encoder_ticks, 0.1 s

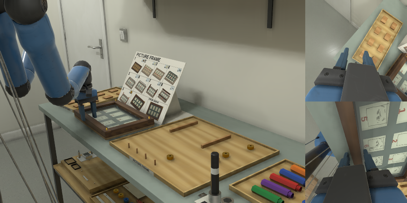R joints -53 23 75 -2 -100 -37, 386 172 895, 1 -4 -100, 100 -2 1, 44. L joints 55 6 118 14 -92 -20, 393 576 1034, 49 29 -82, 51 -86 0, 46. Torso joints 761. Base. Camera -209 -1311 1470, 51 80 -31, 83 -55 -5
1450,2315,2903,2028,912,1632,44,2678,2119,3393,2204,998,1816,46,761,0,0,2048

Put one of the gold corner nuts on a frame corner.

1449,2317,2929,2027,885,1633,44,2678,2119,3393,2204,998,1816,46,762,0,0,2048
